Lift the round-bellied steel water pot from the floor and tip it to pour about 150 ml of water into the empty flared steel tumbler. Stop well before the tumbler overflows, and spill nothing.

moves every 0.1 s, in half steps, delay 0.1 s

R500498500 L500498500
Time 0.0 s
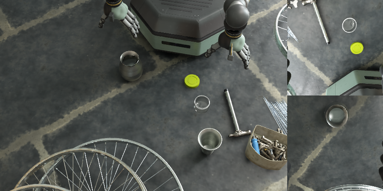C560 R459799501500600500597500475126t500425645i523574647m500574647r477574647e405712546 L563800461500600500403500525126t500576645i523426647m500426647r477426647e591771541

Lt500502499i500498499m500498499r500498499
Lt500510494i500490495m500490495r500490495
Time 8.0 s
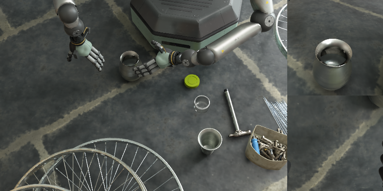C560 R418841491500600500597500476126t500425645i523574647m500574647r477574647e396745556 L482853503418542538542500591126t500589637i523413639m500413639r477413639e606807511

L484546507t500498501i500504502m500504502r500504502
L479558510t500495503i500508504m500508504r500508504
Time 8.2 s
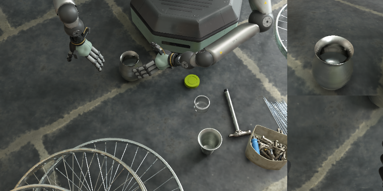C560 R418841491500600500597500476126t500425645i523574647m500574647r477574647e396745556 L481857503418542538542500591126t500589637i523413639m500413639r477413639e604807512

L476566510i500507504m500507504r500507504
L473566513
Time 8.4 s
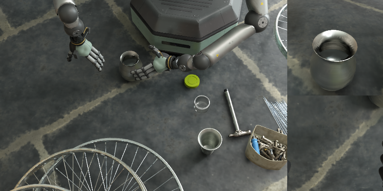C560 R418841491500600500597500476126t500425645i523574647m500574647r477574647e396745556 L479864504418542538542500591126t500586638i523417641m500417641r477417641e600809513

L472562514t500497502i500503502m500503502r500503502
L469554514
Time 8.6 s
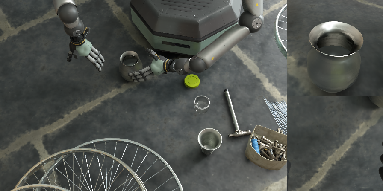C560 R418841491500600500597500476126t500425645i523574647m500574647r477574647e396745556 L476871506418542538542500591126t500584639i523420643m500420643r477420643e595810513

L469546514t500497502
L470538513
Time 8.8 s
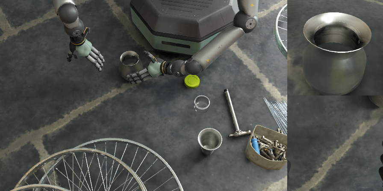C560 R418841491500600500597500476126t500425645i523574647m500574647r477574647e396745556 L472877507418542538542500591126t500583640i523421644m500421644r477421644e590811514

L474530514
L479520510t500491504i500505502m500505502r500505502
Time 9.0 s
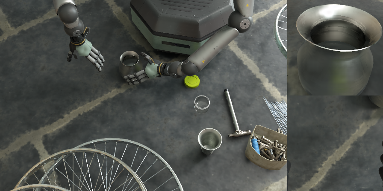C560 R418841491500600500597500476126t500425645i523574647m500574647r477574647e396745556 L469881509418542538542500591126t500582641i523421644m500421644r477421644e584811515

L482514507t500498501i500502501m500502501r500502501
L487510504t500497502i500503502m500503502r500503502
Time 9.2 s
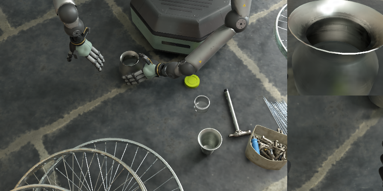C560 R418841491500600500597500476126t500425645i523574647m500574647r477574647e396745556 L466884510417542538542500591126t500578643i523424645m500424645r477424645e579811516

L490506504t500499502i500502502m500502502r500502502
Lt500497502i500503502m500503502r500503502
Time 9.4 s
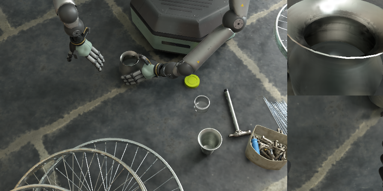C560 R418841491500600500597500476126t500425645i523574647m500574647r477574647e396745556 L465885510418542538542500591126t500578643i523424645m500424645r477424645e578811516

Lt500495502i500505501m500505501r500505501
Lt500494501i500506500m500506500r500506500
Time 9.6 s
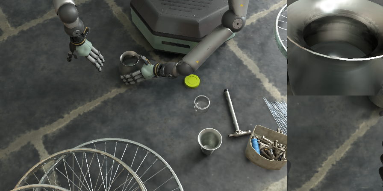C560 R418841491500600500597500476126t500425645i523574647m500574647r477574647e396745556 L465885510418542538542500591126t500577645i523426647m500426647r477426647e578811516

hold
Li500504500m500504500r500504500
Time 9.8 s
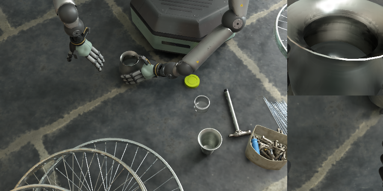C560 R418841491500600500597500476126t500425645i523574647m500574647r477574647e396745556 L465885510418542538542500591123t500572645i523431647m500431647r477431647e578811516

Lt500497500i500505500m500505500r500505500
Lt500496500i500505500m500505500r500505500
Li500504500m500504500r500504500
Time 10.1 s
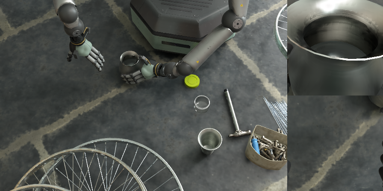C560 R418841491500600500597500476126t500425645i523574647m500574647r477574647e396745556 L465885510418542538542500591117t500570646i523436647m500435647r477436647e578811516

Lt500497500i500504500m500499500r500504500
Lt500502500i500504500r500504500
Li500504500r500504500
Li500504500r500499500
Li500504500r500499500
Lt500496500i500501500m500501500r500501500
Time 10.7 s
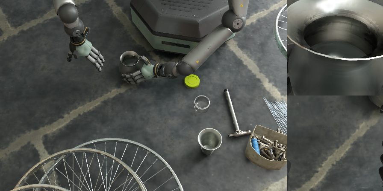C560 R418841491500600500597500476126t500425645i523574647m500574647r477574647e396745556 L465885510418542538542500591117t500569646i523441647m500434647r477439647e578811516

Lt500485503i500506501m500507502r500507501
Lt500475503i500511501m500512502r500513501
L501498501t500471503i500515502m500515503r500516502
Li500515501
Lt500472502i500517501m500515502r500517501
hold
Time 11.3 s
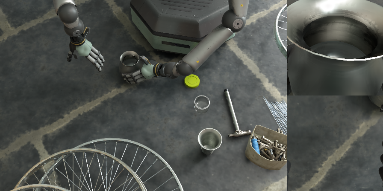C560 R418841491500600500597500476126t500425645i523574647m500574647r477574647e396745556 L465885510418542538542500591112t500566646i523442647m500436647r477440647e578811516

hold
L501490501
L503482503
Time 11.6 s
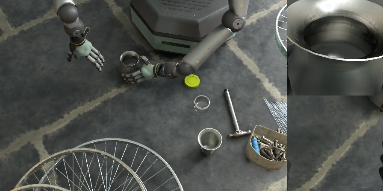C560 R418841491500600500597500476126t500425645i523574647m500574647r477574647e396745556 L465885510418542538542500591112t500566646i523442647m500436647r477440647e578811516

L501468501499498501500
L500456500
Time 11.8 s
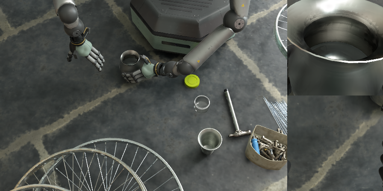C560 R418841491500600500597500476126t500425645i523574647m500574647r477574647e396745556 L466883511418542538541500591112t500566646i523443647m500437647r477441647e579812516

L500442500
L501430499500498500500e535496493
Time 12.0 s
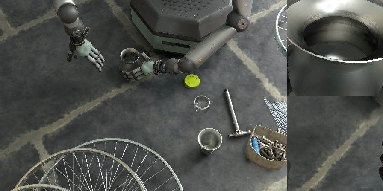C560 R418841491500600500597500476126t500425645i523574647m500574647r477574647e396745556 L466878511417543537541500591112t500566646i523443647m500437647r477441647e583812517

L504416496e541494490
L507410493500496503500e540494492
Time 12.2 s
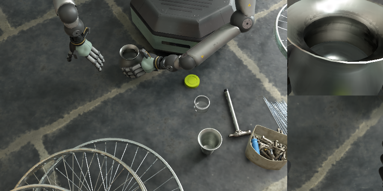C560 R418841491500600500597500475126t500425645i523574647m500574647r477574647e396745556 L466871510417543536540500592112t500566646i523443647m500437647r477441647e587812516

L513404487500496503500e541492490
L520402480500494500500e541488488
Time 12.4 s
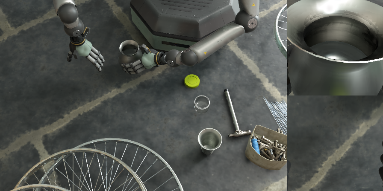C560 R418841491500600500597500476126t500425645i523574647m500574647r477574647e396745556 L467859509416543534538500592112t500566646i523443647m500437647r477441647e594811515

L527404468500492500500e543486483
L536412459500492500500e541482482
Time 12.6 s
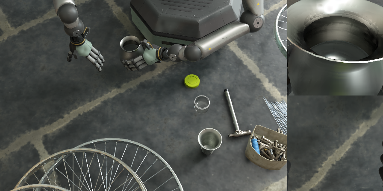C560 R418841491500600500597500476126t500425645i523574647m500574647r477574647e396745556 L469851507416543532536500593112t500567646i523443647m500437647r477441647e596810514

L544424448499492501500e543478480
L550436439499490501500e545474480
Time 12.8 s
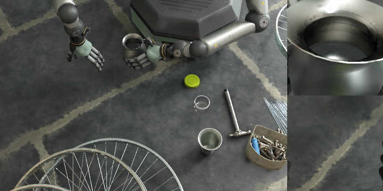C560 R418841491500600500597500476126t500425645i523574647m500574647r477574647e396745556 L475841500415544529532501595112t500567646i523443647m500437647r477441647e603807512

L557450432499490499500
L563458430499490499500
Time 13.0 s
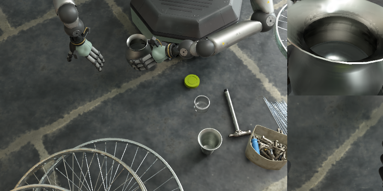C560 R418841491500600500597500476126t500425645i523574647m500574647r477574647e396745556 L479837495414544526529501596112t500567646i523443647m500437647r477441647e606806511

L564468428497490500500
L565476427497490500500
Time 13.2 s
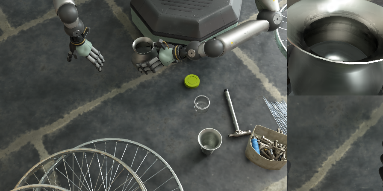C560 R418841491500600500597500476126t500425645i523574647m500574647r477574647e396745556 L486833487413545522525501597112t500567646i523443647m500437647r477441647e611803509

L564482425499490499500
L566486424499488499500
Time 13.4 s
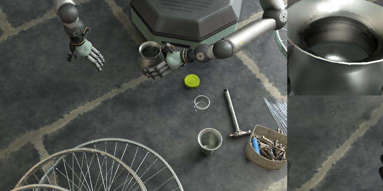C560 R418841491500600500597500476126t500425645i523574647m500574647r477574647e396745556 L493831479413545518522502598112t500567646i523443647m500437647r477441647e616800508

L566488424497488500500
L566494424496488499500
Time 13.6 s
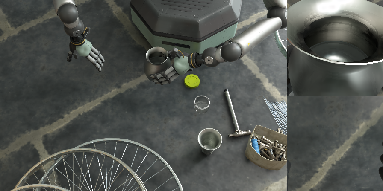C560 R418841491500600500597500476126t500425645i523574647m500574647r477574647e396745556 L502830469412546513516503599112t500567646i523443647m500437647r477441647e622797508

L566498424494490497500
L567500425496490496500
